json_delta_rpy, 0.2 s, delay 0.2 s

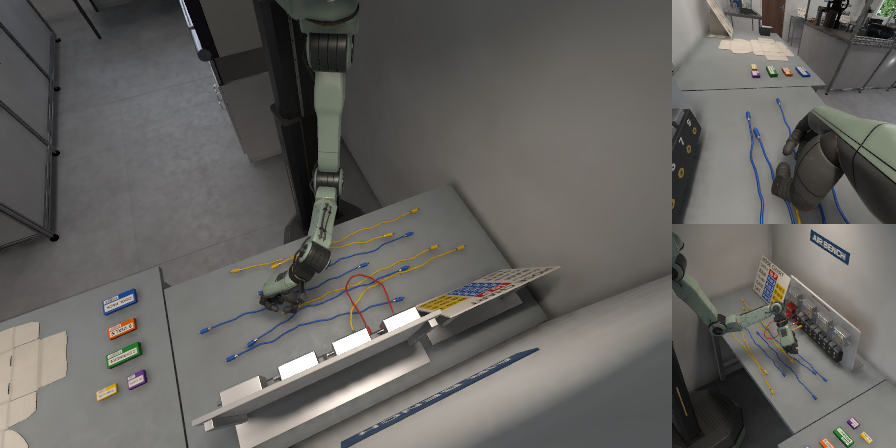R 492 -435 963, 38 -19 -90, -67 -74 -12, 5, tips 22 39 129, 24 74 131, 8 53 89, -14 48 80. Base. Camera 796 -404 1968, -42 24 -87, 51 86 -1

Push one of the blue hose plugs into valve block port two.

{"arm": {"position": {"x": -0.3, "y": -1.1, "z": -0.4}}, "base": {"forward": 35.5, "left": -0.8, "turn_left": -2.9}}
